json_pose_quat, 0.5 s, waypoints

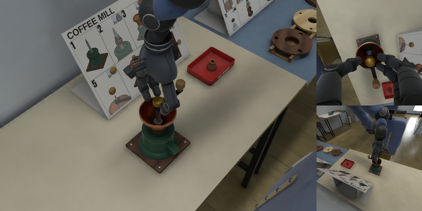R 502 31 212, 0 0 -100, 97 -25 0, 40, tips 0 -32 176, 15 31 178, -15 31 178. Camera 103 434 873, 45 -45 -77, -71 -70 0
{"arm": {"position": [0.502, 0.031, 0.212], "rotation": [0.001, -0.791, -0.612, 0.000], "gripper": 0.040, "thumb": [0.000, -0.032, 0.176], "index": [0.015, 0.031, 0.178], "middle": [-0.015, 0.031, 0.178]}}

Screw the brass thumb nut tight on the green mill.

{"arm": {"position": [0.502, 0.030, 0.212], "rotation": [0.001, -0.682, -0.731, 0.000], "index": [0.015, 0.032, 0.178], "middle": [-0.015, 0.030, 0.178]}}
